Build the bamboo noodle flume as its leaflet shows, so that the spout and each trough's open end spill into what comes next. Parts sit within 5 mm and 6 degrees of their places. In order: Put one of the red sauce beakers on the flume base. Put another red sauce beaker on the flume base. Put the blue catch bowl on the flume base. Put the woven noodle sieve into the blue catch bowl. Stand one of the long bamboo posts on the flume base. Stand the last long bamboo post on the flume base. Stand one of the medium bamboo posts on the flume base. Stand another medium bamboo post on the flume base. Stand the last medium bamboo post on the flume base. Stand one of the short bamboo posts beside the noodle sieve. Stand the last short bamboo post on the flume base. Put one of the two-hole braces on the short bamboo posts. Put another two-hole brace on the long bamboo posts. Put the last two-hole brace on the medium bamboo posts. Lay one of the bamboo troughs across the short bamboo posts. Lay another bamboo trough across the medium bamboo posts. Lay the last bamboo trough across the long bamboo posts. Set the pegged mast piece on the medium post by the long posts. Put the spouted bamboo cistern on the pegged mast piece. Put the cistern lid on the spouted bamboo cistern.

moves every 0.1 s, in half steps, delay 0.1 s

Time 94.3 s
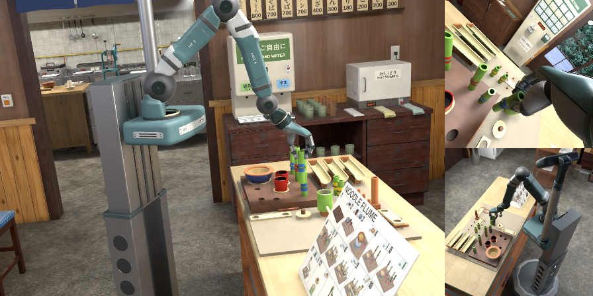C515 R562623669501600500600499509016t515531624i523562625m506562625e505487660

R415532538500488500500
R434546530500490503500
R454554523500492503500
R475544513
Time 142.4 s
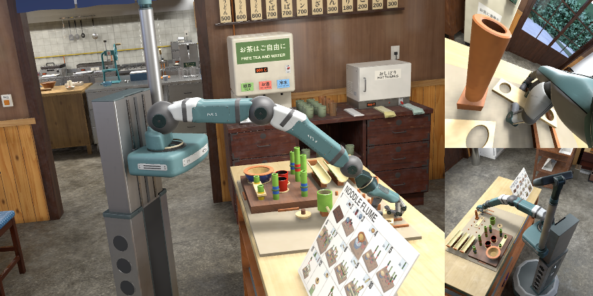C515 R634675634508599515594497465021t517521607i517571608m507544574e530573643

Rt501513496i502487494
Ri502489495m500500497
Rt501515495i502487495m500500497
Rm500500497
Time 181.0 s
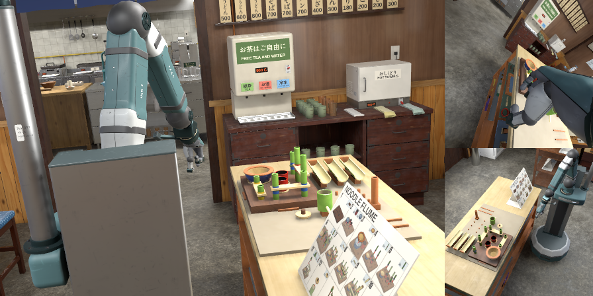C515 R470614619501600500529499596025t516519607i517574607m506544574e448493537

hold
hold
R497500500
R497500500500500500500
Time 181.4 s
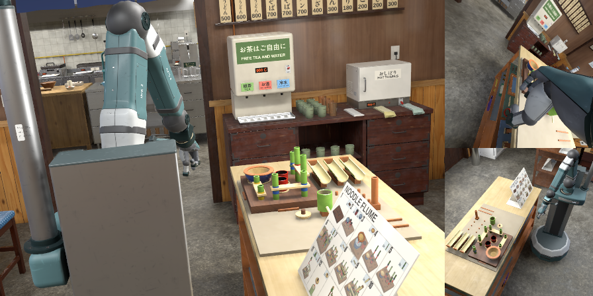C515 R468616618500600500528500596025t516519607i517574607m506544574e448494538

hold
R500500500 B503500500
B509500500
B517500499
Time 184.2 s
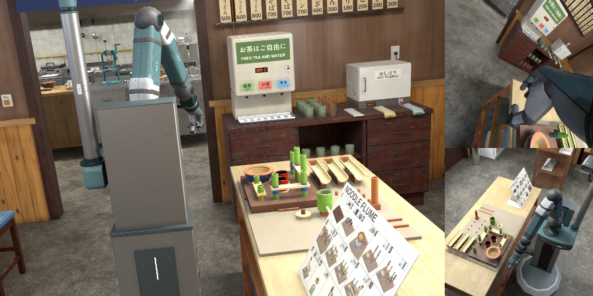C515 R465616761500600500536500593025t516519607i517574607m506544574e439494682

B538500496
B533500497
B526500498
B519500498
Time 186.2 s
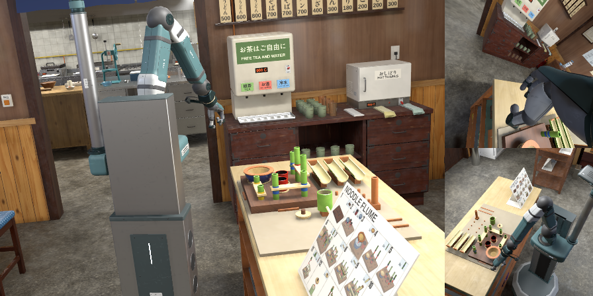C515 R490616774500600500556500583025t516519607i517574607m506544574e447494703

B500500431
R501500498 B500500427
B500500424
B500500421
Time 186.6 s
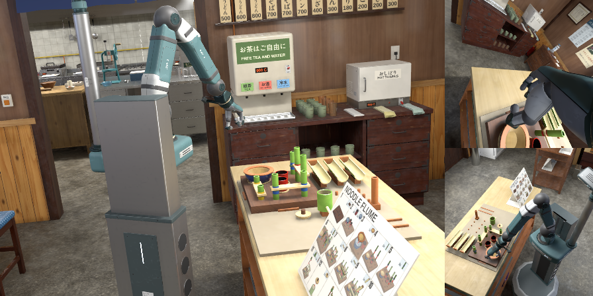C515 R511616759500600500572500570025t516519607i517574607m506544574e454494699

B500500418
B500500417
B500500416
B500500416
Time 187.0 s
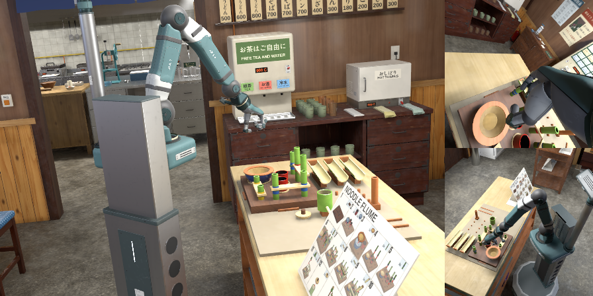C515 R531616737500600500587500550025t516519607i517574607m506544574e461494692

B500500416
R501500498 B500500416
B500500418
B500500420
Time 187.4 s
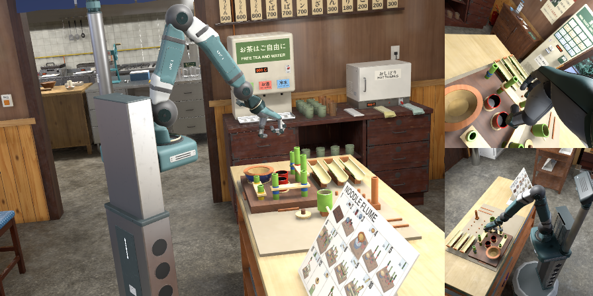C515 R545616709500600500596500527025t516519607i517574607m506544574e466494683

B500500424
B500500426
R500500500 B500500431
B500500434
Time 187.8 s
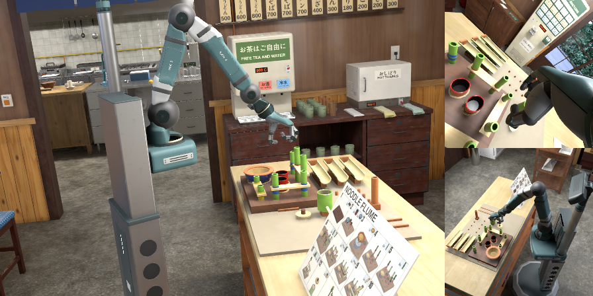C515 R551616681500600500600500504025t516519607i517574607m506544574e469494674

B500500440
B500500445
B500500450
R500500500 B500500457
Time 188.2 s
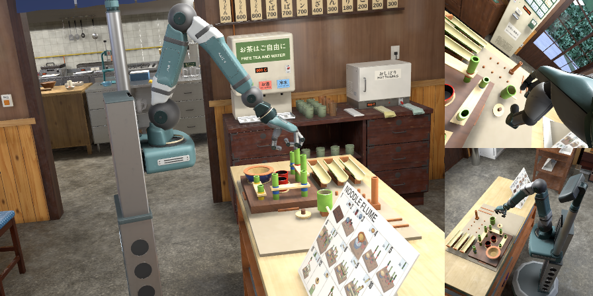C515 R552616658500600500599500485025t516519607i517574607m506544574e470494667

B500500464
B500500470
B500500477
R499500502 B500500484
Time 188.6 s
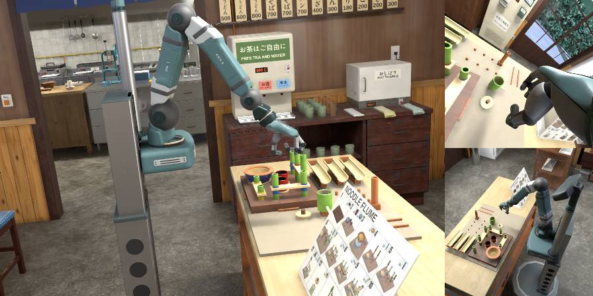C515 R550616644500600500596500474025t516519607i517574607m506544574e469494662

R500500503 B500500491
hold
hold
hold
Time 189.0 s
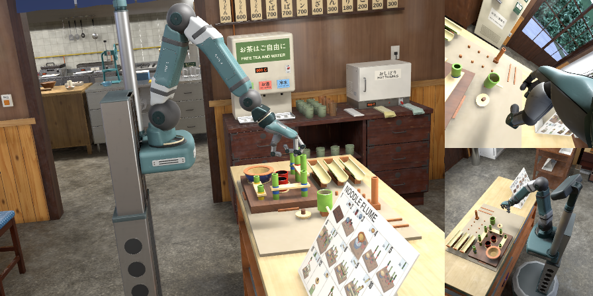C515 R549616641500600500596500471025t516519607i517574607m506544574e469494661

Rt501500501i500501502
Rt501497507i498506509
Rt502487515i498518516
Rt499476516i499523515
Rt499474510i501523507
Rt499481502
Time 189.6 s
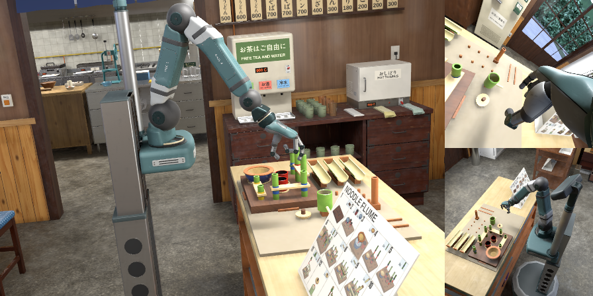C515 R549616641500600500596500471046t518507621i514592623m506544574e469494661

Rt499491499i501506499
Rt499496499
hold
R502500504
R507502513500496500500t500501500
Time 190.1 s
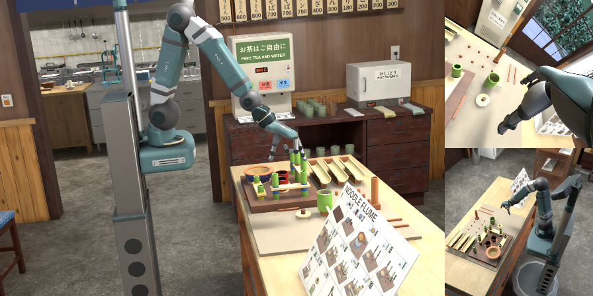C515 R549616641500600500596500471072t515488623i516605624m506544574e469494661

R510502523500494500500i499500500
R510502526
R510504526503496500500i500499500
R512504524503494500500
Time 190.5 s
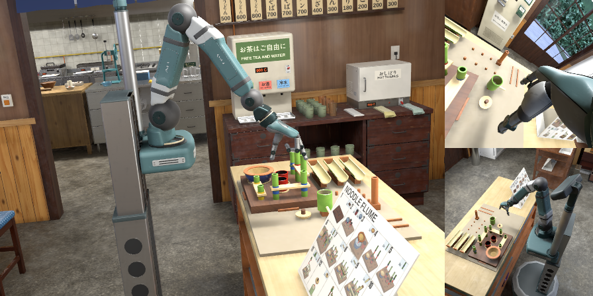C515 R551616645500600501596500474070t515489623i515605624m506544574e470494662

R513502525t500501500
R512502527501494498500
R513502528501494498500t500502501i500499501
R514504531503494500500
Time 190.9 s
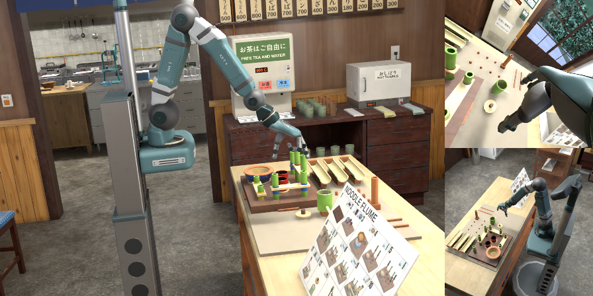C515 R554617650500600501597500477069t515490623i515604624m506544574e472494663

R520506546504492501500t500509501i500490501
R533510571506488499500t500507501i500492501
R544512593507486501500t500512500i500487500
R545516601509486502500t500511500i500488500
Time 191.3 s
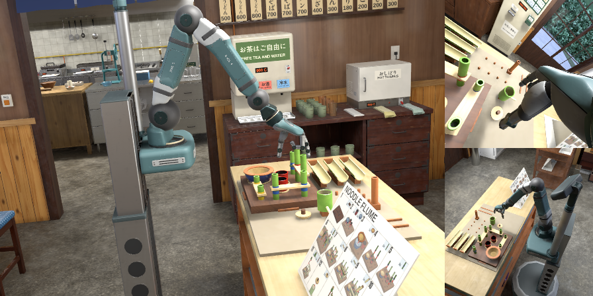C515 R558618660500600504599500484058t516496625i515596625m506544574e476496665

R547516602510488500500t500510500i500489500
R545516601511490499500t500504500i500495500
R544520603510492500500t500504500i500498500
R544522603510494500500
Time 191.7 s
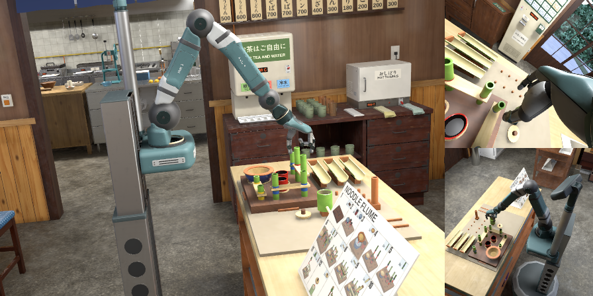C515 R568622681499599510600502493042t516507625i516584625m506544574e485500671

R545524601510494500500t500503500
R545526601509494502500t500501500i500497500
R544530600509496502500t500506500i500492500m500500498
R542534599509496502500t500501500i500498500m500500501
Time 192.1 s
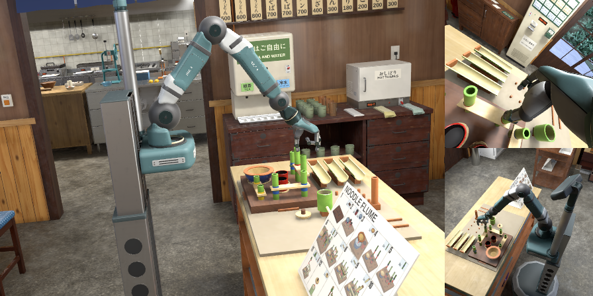C515 R578627703496599516600504498039t516510625i516583625m506544574e495507679

R543540597509496502500i500502500m500500501
R542546593507496501500m500500501
R539556586507496501500
R533566574
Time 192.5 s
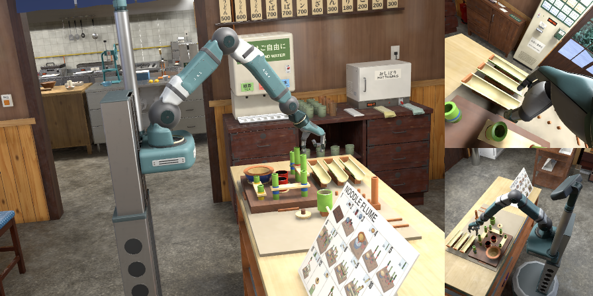C515 R587636723493597522600507502037t516511625i516582625m506544574e505518689

R525564555504498501500
R514550534503498500500
R506534515
R504522505
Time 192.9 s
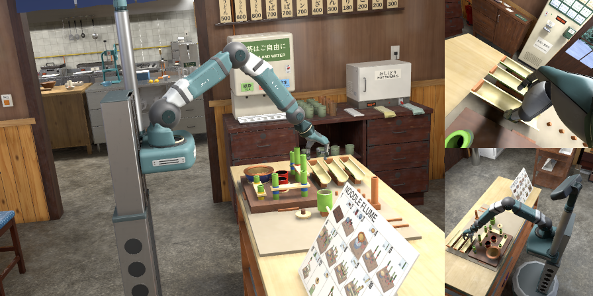C515 R592649736491597524600508504037t516511625i516582625m506544574e513531696

R502516501
R502512501
R499510502
R500506500
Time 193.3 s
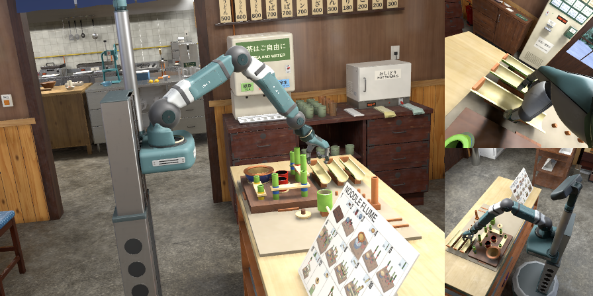C515 R593653737492597524600507504037t516511625i516582625m506544574e514534697

hold
hold
hold
R500514500
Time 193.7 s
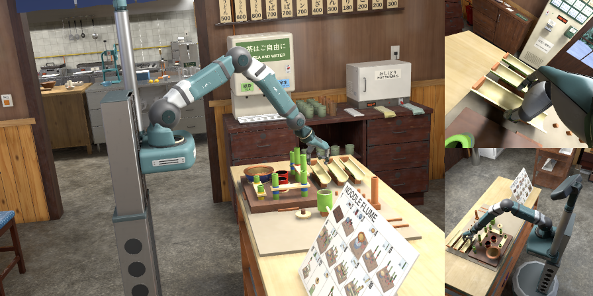C515 R593653737492597524600507504037t516511625i516582625m506544574e515535697

R500530500
R500534500
R500532500t500505500i500495500
R500520500
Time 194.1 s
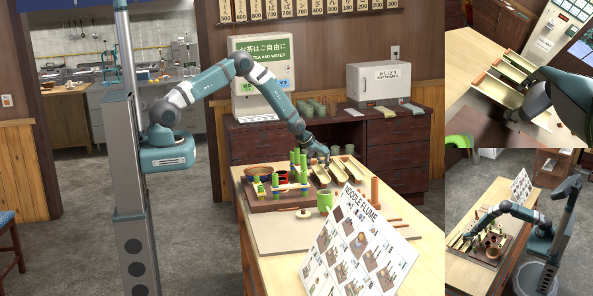C515 R593659737492597524600507504037t516511625i516582625m506544574e516538698

R500508500t500505500
R500502500t500504500i500495500
Rt500504500i500495500
Ri500495500
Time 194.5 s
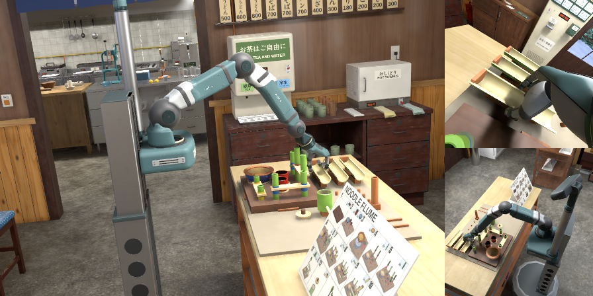C515 R593661737492597524600507504029t516516625i516576626m506544574e517540698

Rt499500500i500499500
Rt500507499i500492499m500500499
Rt500515497i501485497m500500497
Rt501520495i502480495
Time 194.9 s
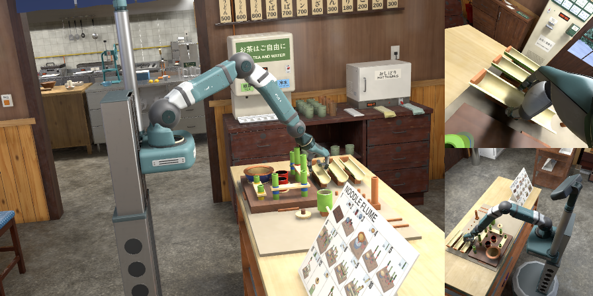C515 R593661737492597524600507504026t515518625i515574626m506544574e517541698

Rm500500497
R500496500t502520496i503479495m500500497
R500484500m500500497
R500470500498498499500m500500497
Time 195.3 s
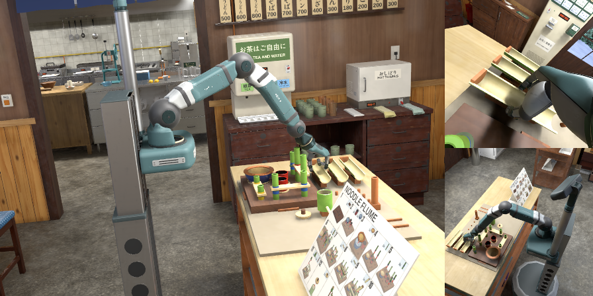C515 R593661737492597524600507504024t515519624i516573625m506544570e517540698

R500448500492490501500m500500497
R497432500485480503500
R498422503478468506500i501480495m500500497
R495420504471460508500
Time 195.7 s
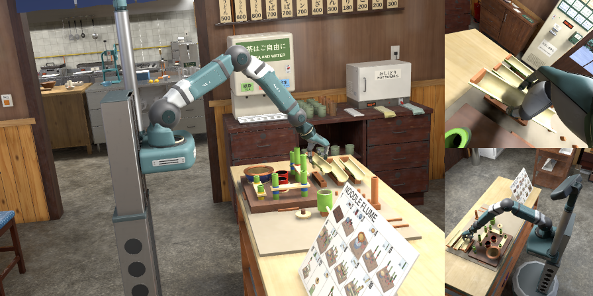C515 R592649737489598516599509514024t515519624i516573625m506544566e514533697

R494424501470456509500m500500497
R493432499471456511500
R490436500474454510500
R487442497474454510500m500501499
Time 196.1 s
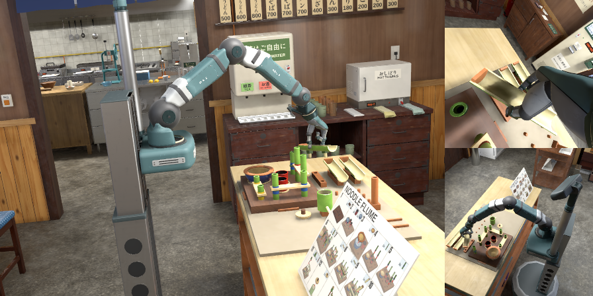C515 R591633736482598489588521542024t516519624i515573625m506544563e509527696

R484446495476454512500
R481450492479452511500
R479454491479452511500
R476458489480452512500
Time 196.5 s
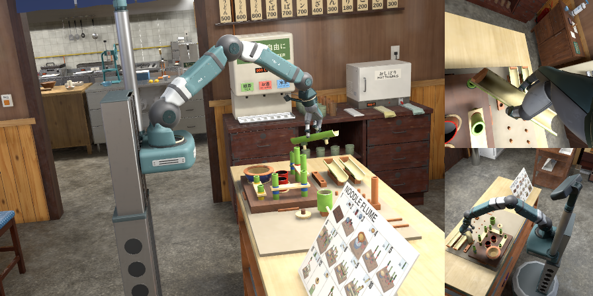C515 R587622733483593466567536565025t516519624i515573625m506545563e507524697

R471462485482452514500
R469466484483450515500
R466472481485450516500
R463476479486452515500
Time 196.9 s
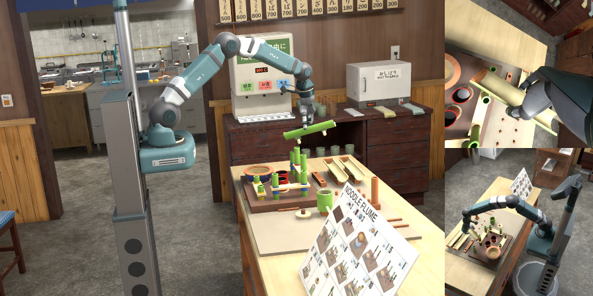C515 R581613730491586449536551579025t516519624i515573625m506545563e505521697

R460482476488452516500
R458486475489452517500
R457492474491450518500
R458496472492450519500
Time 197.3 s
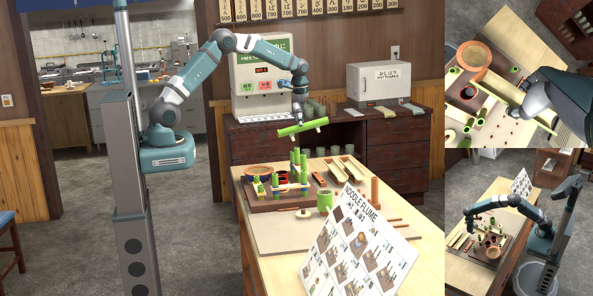C515 R573610724502580440499560580025t516519624i515573625m506545563e502518696

R457500471492452519500
R455504473494452521500
R455506473497452520500t500520496
R457510471498452522500
